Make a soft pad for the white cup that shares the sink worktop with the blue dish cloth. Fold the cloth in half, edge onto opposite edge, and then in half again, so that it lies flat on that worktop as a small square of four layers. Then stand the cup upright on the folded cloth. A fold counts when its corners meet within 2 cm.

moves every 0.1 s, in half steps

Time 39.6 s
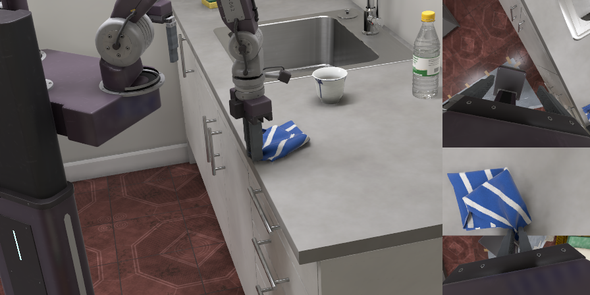C527 R500695615500600500542500409013e479567620 L440666711500600500583500444110e392561694

R499504502500500500494
hold
R497504501500500500497
hold
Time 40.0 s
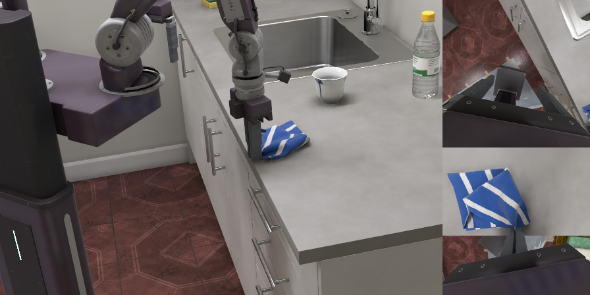C527 R500695615501600500542500409003e479567620 L440666711500600500583500444110e392561694

R497504501499500502497
hold
R497506501500500500500
hold
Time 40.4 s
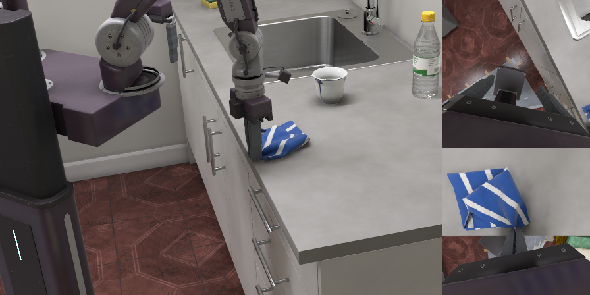C527 R500695615501600500542499409002e479567620 L440666711500600500583500444110e392561694

hold
R498490506499504502500
R496482513501510503500
R494474523501518503500
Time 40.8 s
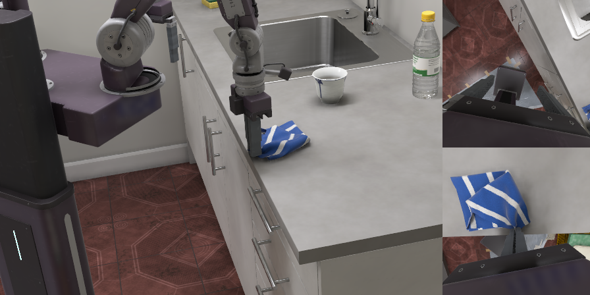C527 R500693617500600500537500407002e478566621 L441666711500600500583500444110e392561694

R491470533500528500500
R490472543500534500500
R491480547500538500500
R495488547502538501500
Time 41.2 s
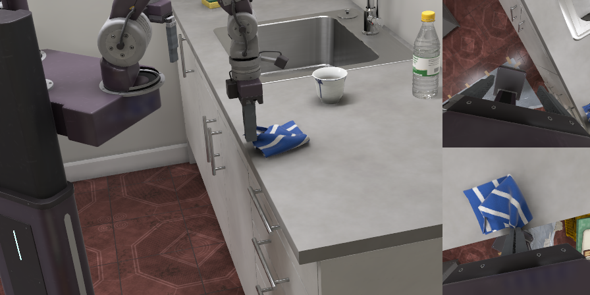C527 R499688626500600499513499401002e473562627 L440666711500600500583500444110e392561694

R498494546502538501500
R500498546502540501500
R501502547502540501500
R503504547503538499500
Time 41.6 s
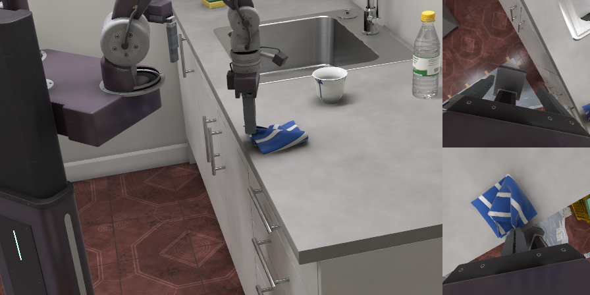C527 R499688635499600499485499401002e473562632 L441666711500600500583500444110e392561694

R505506548501538498500
R508508545500538500500
R510510541502536501500
R512510535503530499500
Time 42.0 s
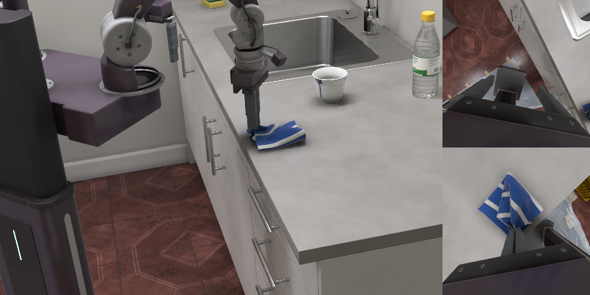C527 R501690643499600499462499408002e475564638 L441666711500600500583500444110e392561694

R508508526501522498500
R504504514501512498500
hold
hold
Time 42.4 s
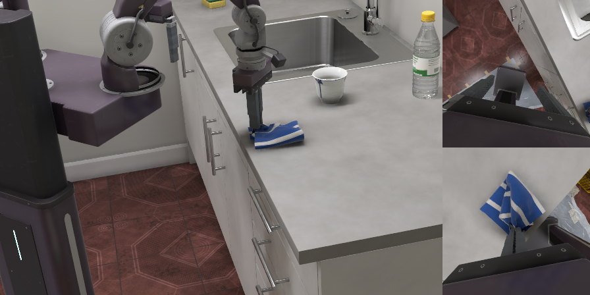C527 R502691647500600500453500412002e477565640 L441666711500600500583500444110e392561694

hold
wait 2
R497498501
hold
R497490497500498500500
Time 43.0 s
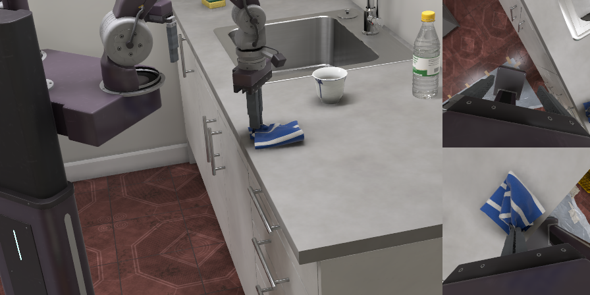C527 R502691647500600500453500412002e477565640 L441666711500600500583500444110e392561694

R494482492500494500500
R490470484500488500500
R489462475500482500500
R489464469500474500500
